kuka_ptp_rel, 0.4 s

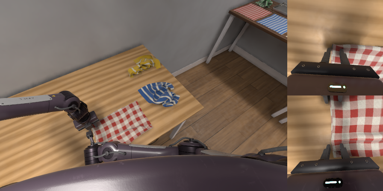R joints 20 -6 -83 73 -13 -71 71, 279 203 840, 26 13 -96, 45 -89 0, 31. L joints 74 45 -122 89 -46 -11 -20, 416 265 839, 0 0 -100, 45 -89 0, 29. Torso joints 894. Base. Head -6 57. Camera 125 -4 1591, 54 -6 -84, -10 -100 0

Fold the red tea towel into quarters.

R: PTP_REL {A1 0.09, A2 -0.30, A3 -0.03, A4 -0.67, A5 0.09, A6 0.37, A7 -0.06}
L: PTP_REL {A1 -0.30, A2 -0.28, A3 0.01, A4 -0.42, A5 0.22, A6 0.03, A7 -0.07}
